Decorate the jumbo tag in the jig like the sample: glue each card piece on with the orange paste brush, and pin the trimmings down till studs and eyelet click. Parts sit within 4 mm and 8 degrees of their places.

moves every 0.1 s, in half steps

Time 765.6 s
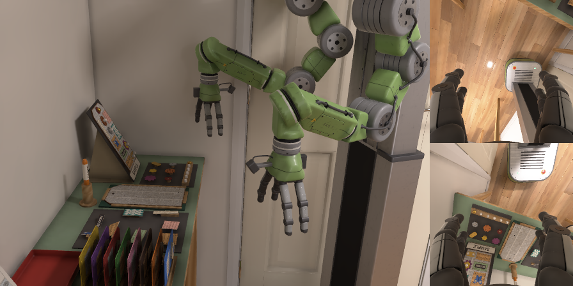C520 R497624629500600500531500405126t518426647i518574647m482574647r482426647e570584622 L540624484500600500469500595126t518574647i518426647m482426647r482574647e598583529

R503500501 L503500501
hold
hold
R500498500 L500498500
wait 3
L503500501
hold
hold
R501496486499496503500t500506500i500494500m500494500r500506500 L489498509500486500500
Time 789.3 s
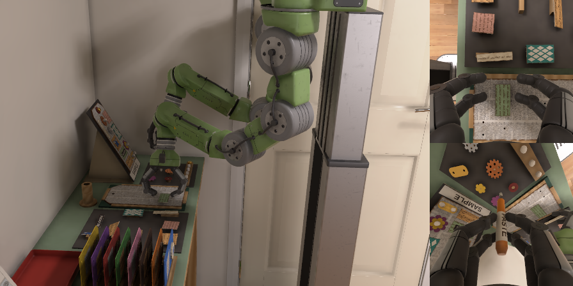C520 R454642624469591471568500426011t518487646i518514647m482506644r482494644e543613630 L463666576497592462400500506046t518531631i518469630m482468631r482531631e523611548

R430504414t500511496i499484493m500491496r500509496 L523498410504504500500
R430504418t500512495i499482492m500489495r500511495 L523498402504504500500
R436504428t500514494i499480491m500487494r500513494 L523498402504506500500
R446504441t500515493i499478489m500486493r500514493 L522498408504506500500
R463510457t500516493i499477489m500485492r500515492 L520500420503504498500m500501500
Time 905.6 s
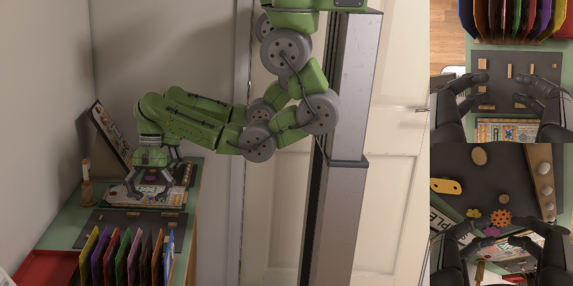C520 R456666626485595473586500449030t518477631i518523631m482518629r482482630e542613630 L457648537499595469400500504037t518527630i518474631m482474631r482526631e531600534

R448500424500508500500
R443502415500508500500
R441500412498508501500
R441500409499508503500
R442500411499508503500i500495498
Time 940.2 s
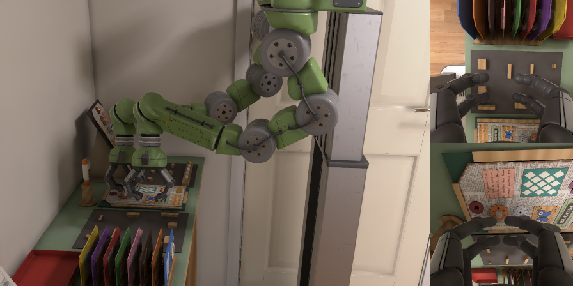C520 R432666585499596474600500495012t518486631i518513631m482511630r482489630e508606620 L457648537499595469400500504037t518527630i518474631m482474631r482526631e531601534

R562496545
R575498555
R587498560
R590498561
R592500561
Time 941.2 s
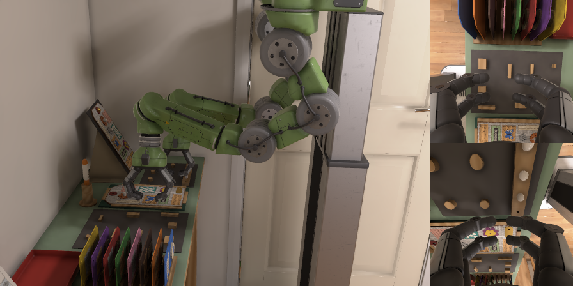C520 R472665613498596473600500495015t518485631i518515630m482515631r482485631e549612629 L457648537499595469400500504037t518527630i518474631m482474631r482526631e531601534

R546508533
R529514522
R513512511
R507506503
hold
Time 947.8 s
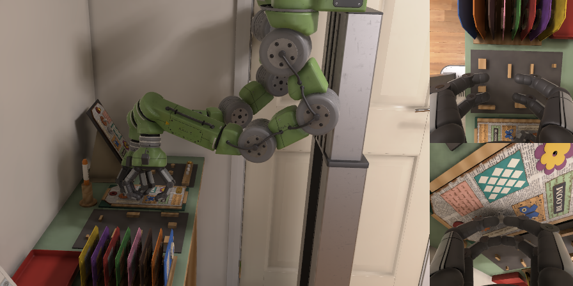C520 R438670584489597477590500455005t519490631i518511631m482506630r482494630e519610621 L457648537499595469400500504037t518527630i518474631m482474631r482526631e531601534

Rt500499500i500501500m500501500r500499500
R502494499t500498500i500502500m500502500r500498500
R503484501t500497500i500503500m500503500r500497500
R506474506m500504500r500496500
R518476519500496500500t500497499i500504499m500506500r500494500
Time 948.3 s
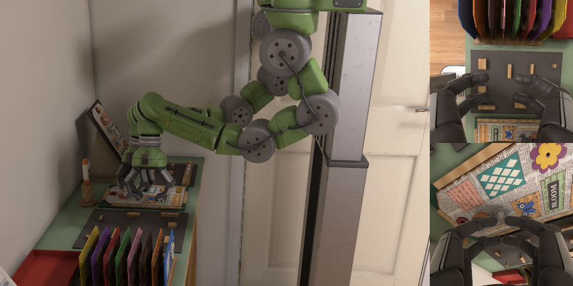C520 R439666585488597477590500456011t519487631i518513631m482510630r482490630e520609621 L457648537499595469400500504037t518527630i518474631m482474631r482526631e531601534

R538488536500490500500i500502499
R555496553500484500500i500501500m500504501r500496501
R567498565500480500500
R572500574500478500500
R574502577499478498500
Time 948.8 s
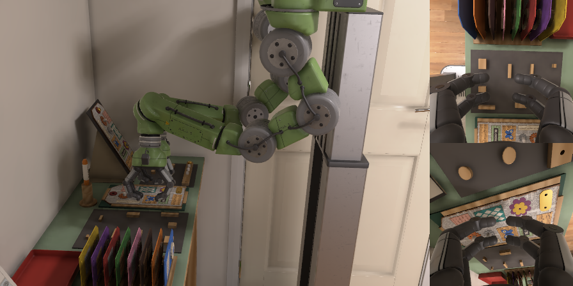C520 R454665600491596475595501470014t518485630i518515631m482515631r482485631e534611627 L457648537499595469400500504037t518527630i518474631m482474631r482526631e531601534

R573502580501478497500
R573500580502478499500
R570500579502478499500
R570500575502480499500
R562502565501482497500
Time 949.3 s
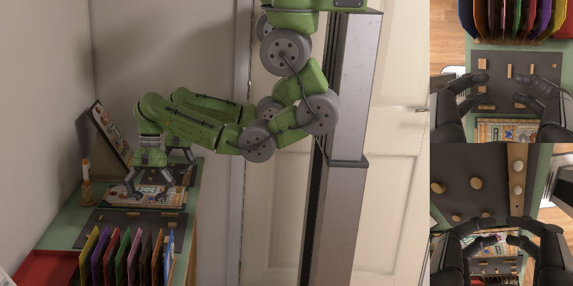C520 R472665620496596474599501488014t518485630i518515631m482515631r482485631e550611629 L457648537499595469400500504037t518527630i518474631m482474631r482526631e531601534

R553502554501484497500
R539510537502488499500
R523514523502492499500
R512512512
hold
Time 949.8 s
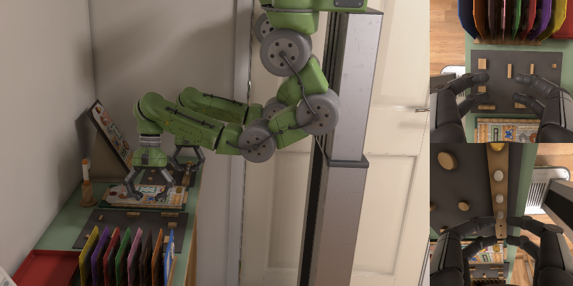C520 R479667627499597474600500495014t518485630i518515631m482515631r482485631e555611628 L457648537499595469400500504037t518527630i518474631m482474631r482526631e531601534

Re502514499
hold
hold
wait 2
R502508499
R500514500t500504501i500497500m500497500r500503500
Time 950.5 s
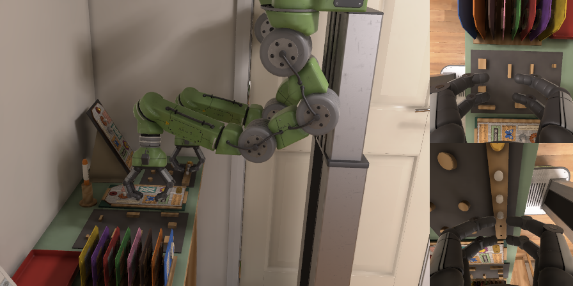C520 R479668627499597474600500495014t518485630i518515631m482515631r482485631e555612628 L457648537499595469400500504037t518527630i518474631m482474631r482526631e531601534

R500512500t500506501i500495500m500495500r500505500
R500506500i500495500m500495500r500505500
Rt500504500i500495500m500495500r500505500
Rt500499500i500499500m500495500r500505500
Rm500495500r500505500
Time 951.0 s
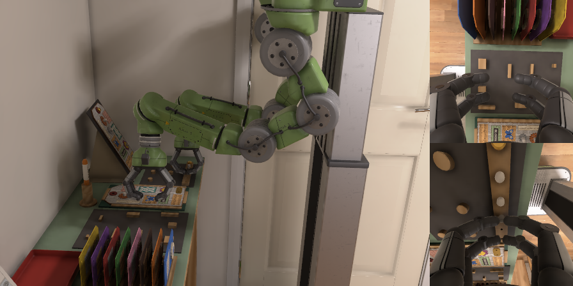C520 R479669627499597474600500495005t519490631i518511631m482508631r482492631e555613628 L457648537499595469400500504037t518527630i518474631m482474631r482526631e531601534

Rt500501498i500497498m500498498r500502498
Rt500504498i500494497m500496497r500504497
Rt500504497m500496496r500504496
Rt500505497i500493496m500495497r500505497
Ri500492496
Rt500505498
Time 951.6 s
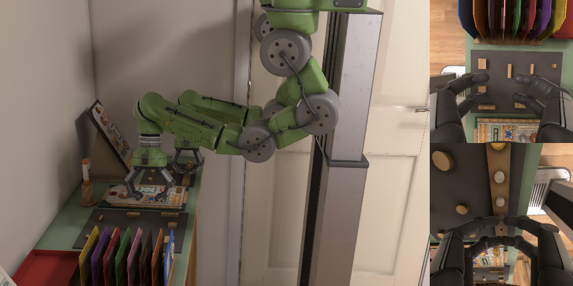C520 R479670627499597474600499495005t519490631i518511631m482506629r482494629e555613628 L457648537499595469400500504037t518527630i518474631m482474631r482526631e531601534

hold
R502498499
R502490499
R502482499
R498478497
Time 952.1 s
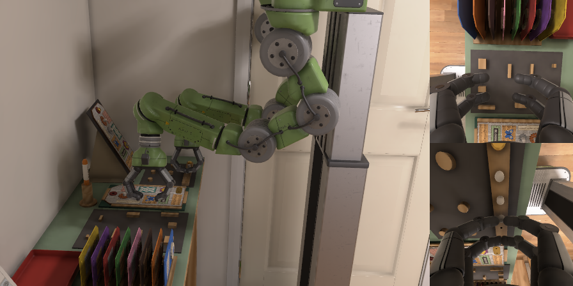C520 R479668627499597474600500495005t519490631i518511631m482506629r482494629e555612628 L457648537499595469400500504037t518527630i518474631m482474631r482526631e531601534

R497478490
R489486474
R481494456
R468500435
R459500420e464508505
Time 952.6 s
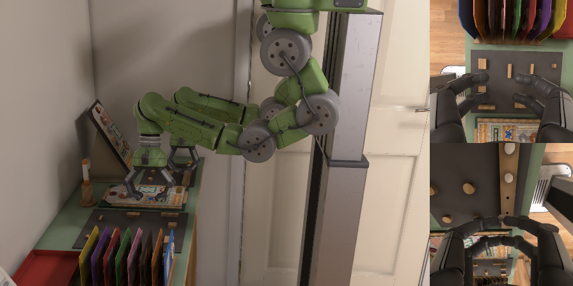C520 R474665618499597475600499495005t519490631i518511631m482506629r482494629e551612629 L457648537499595469400500504037t518527630i518474631m482474631r482526631e531601534

R454498416498500501500e454510502 Le500500500
R456496419
R462496429
R472500442
R483506459
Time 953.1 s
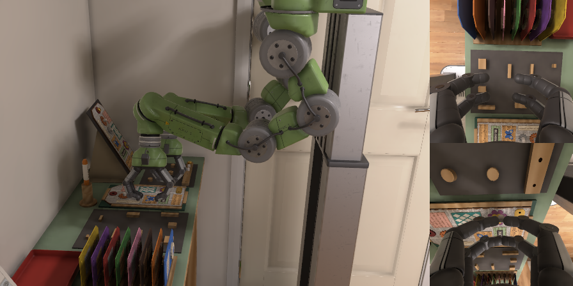C520 R464665599500597474600499496005t519490631i518511631m482506629r482494629e540613628 L457648537499595469400500504037t518527630i518474631m482474631r482526631e531601534

R490512476
R496510489
hold
hold
R503498501
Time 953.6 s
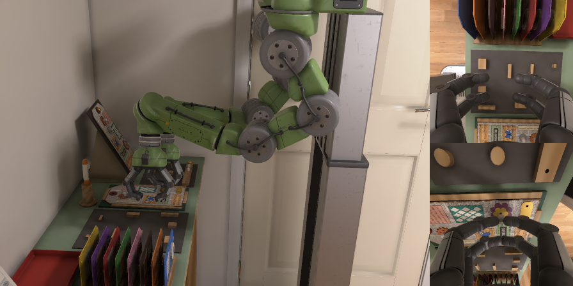C520 R462667596499597474600500495005t519490631i518511631m482506629r482494629e538613627 L457648537499595469400500504037t518527630i518474631m482474631r482526631e531601534

hold
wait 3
R502502499
R502504499
R502504499
R502504499
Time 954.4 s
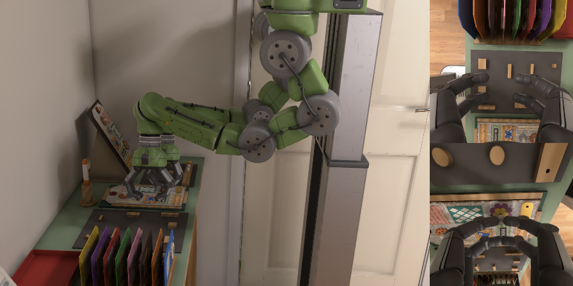C520 R462668596499597474600500495005t519490631i518511631m482506629r482494629e538614627 L457648537499595469400500504037t518527630i518474631m482474631r482526631e531601534

R501504502
R501504502
R501504502
R502500499
R503498501
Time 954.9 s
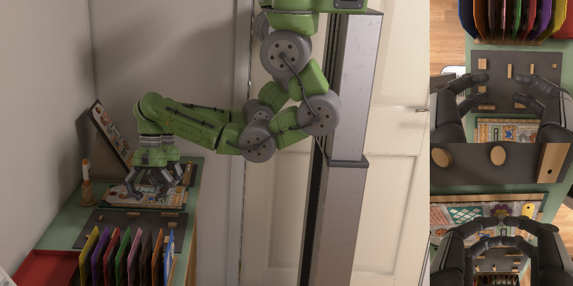C520 R462668596499597474600500495005t519490631i518511631m482506629r482494629e538614627 L457648537499595469400500504037t518527630i518474631m482474631r482526631e531601534

hold
hold
hold
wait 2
R503496501
R503494501
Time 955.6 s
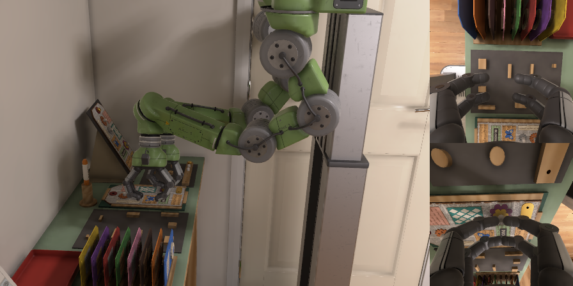C520 R462668596499597474600500495005t519490631i518511631m482506629r482494629e538614627 L457648537499595469400500504037t518527630i518474631m482474631r482526631e531601534

hold
R500498500
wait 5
R502498499
hold
R502500496
R502504496
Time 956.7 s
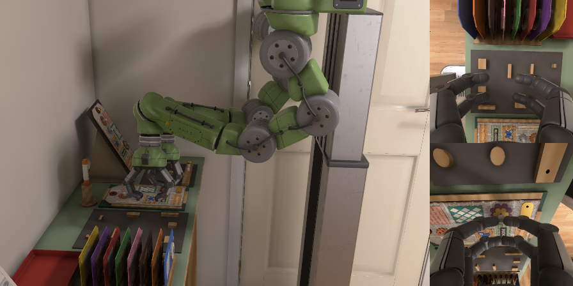C520 R462668596499597474600500495005t519490631i518511631m482506629r482494629e538614627 L457648537499595469400500504037t518527630i518474631m482474631r482526631e531601534

R502504499
R501504502
R501506502
R502498499
hold
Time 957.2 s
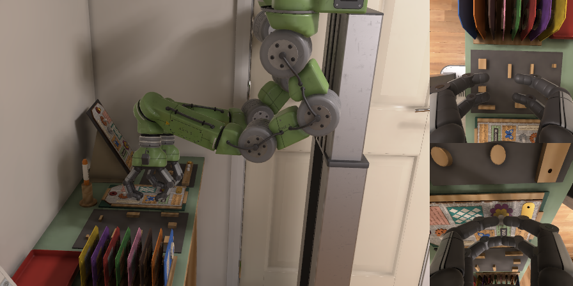C520 R462668596499597474600500495005t519490631i518511631m482506629r482494629e538614627 L457648537499595469400500504037t518527630i518474631m482474631r482526631e531601534

R502498499
hold
Rt500505496i500493497
hold
hold
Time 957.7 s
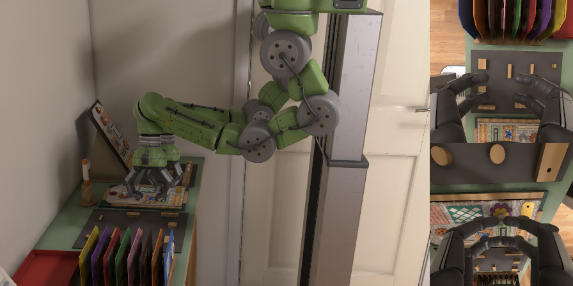C520 R462668595499597474600500495005t519490631i518511631m482506629r482494629e538614627 L457648537499595469400500504037t518527630i518474631m482474631r482526631e531601534

R501496502
R501492502
hold
hold
hold
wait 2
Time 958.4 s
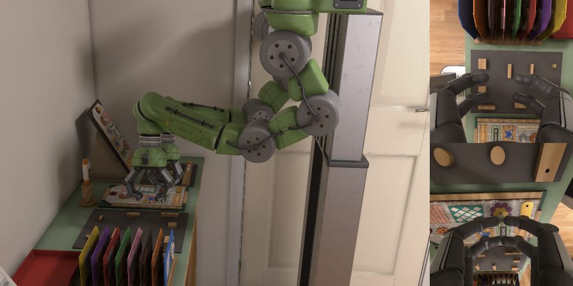C520 R462667596499597474600500495005t519490631i518511632m482506629r482494629e538613627 L457648537499595469400500504037t518527630i518474631m482474631r482526631e531601534

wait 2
R502500499
R501502497
R501504497
R501504497
R502504499
R502504499
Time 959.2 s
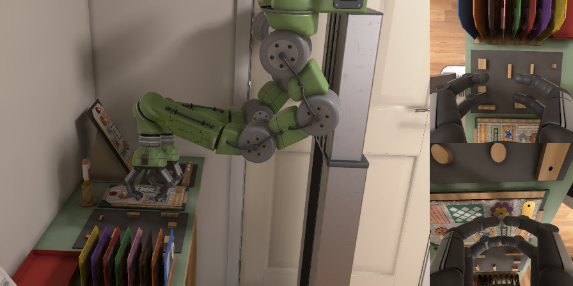C520 R462668595499597474600500495005t519490631i518511632m482506629r482494629e538614627 L457648537499595469400500504037t518527630i518474631m482474631r482526631e531601534

R503506501
R502500499t500504498i500492496
hold
hold
hold
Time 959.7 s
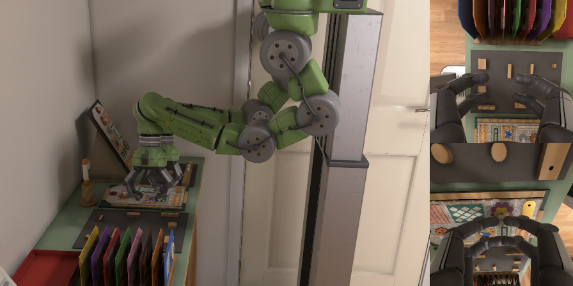C520 R462668595499597474600500495005t519490631i518511631m482506629r482494629e538614627 L457648537499595469400500504037t518527630i518474631m482474631r482526631e531601534

hold
hold
R503496498
R503492498
hold
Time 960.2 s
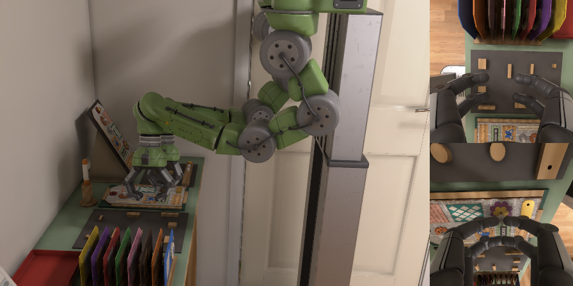C520 R462668595499597474600500495005t519490631i518511631m482506629r482494629e538614627 L457648537499595469400500504037t518527630i518474631m482474631r482526631e531601534

hold
hold
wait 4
R502500508e503488501
R503500512e504490502
R502500511
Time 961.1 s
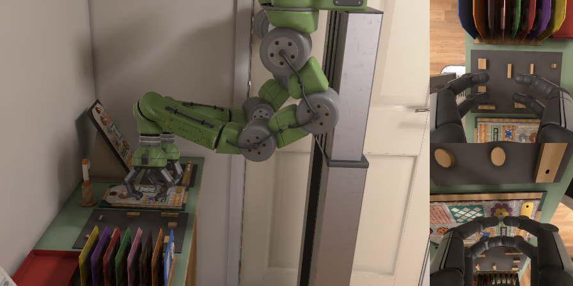C520 R462667596499596474600500495005t519490631i518511631m482506629r482494629e538612627 L457648537499595469400500504037t518527630i518474631m482474631r482526631e531600534

hold
hold
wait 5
R503500501
R503502501
R503504501
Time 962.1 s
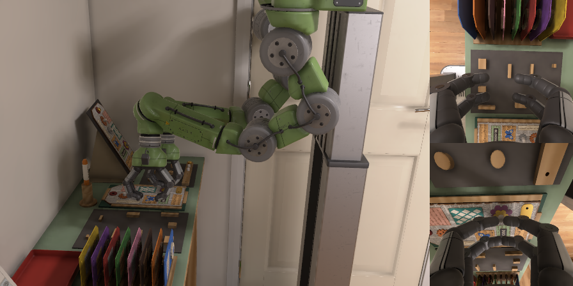C520 R462668597499597474600500495005t519490631i518511631m482506629r482494629e538612628 L457648537499595469400500504037t518527630i518474631m482474631r482526631e531600534

R502504499i500492495
hold
R502504499
R502506499
R503498501
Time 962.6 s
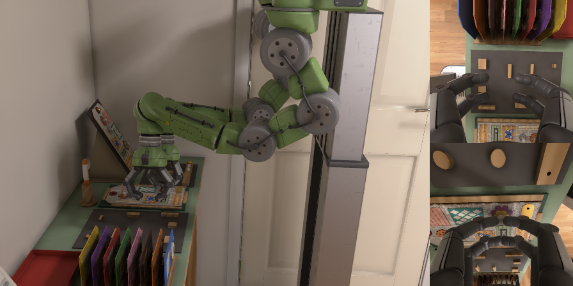C520 R462668596499597474600500495005t519489631i518511630m482506629r482494629e538612627 L457648537499595469400500504037t518527630i518474631m482474631r482526631e531600534

R503498501
hold
hold
hold
hold
